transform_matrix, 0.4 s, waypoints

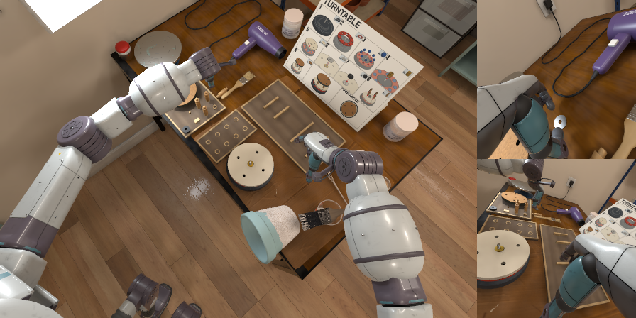R 849 -210 854, -12 13 -98, 74 68 0, 85, tips 21 -14 152, 21 130 153, 9 54 93. L 1014 294 769, 0 0 -100, -61 -79 0, 25, tips 24 -27 134, 25 -90 135, 8 -54 93. Base. Camera 481 -184 1695, 29 18 -94, 51 -86 -1
right matrix: -0.666 0.736 -0.119 0.849 0.726 0.677 0.125 -0.210 0.173 -0.003 -0.985 0.854; gripper: 0.085; thumb: 0.021 -0.014 0.152; index: 0.021 0.130 0.153; middle: 0.009 0.054 0.093
left matrix: 0.791 -0.612 0.001 1.014 -0.612 -0.791 -0.001 0.294 0.001 0.000 -1.000 0.769; gripper: 0.025; thumb: 0.024 -0.027 0.134; index: 0.025 -0.090 0.135; middle: 0.008 -0.054 0.093
base: 0.000 0.000 0.000

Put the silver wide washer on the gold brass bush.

right thumb: 0.022 -0.013 0.152
left matrix: 0.791 -0.612 0.002 1.015 -0.612 -0.791 0.000 0.294 0.002 -0.001 -1.000 0.754; gripper: 0.024; thumb: 0.024 -0.027 0.133; middle: 0.008 -0.055 0.093
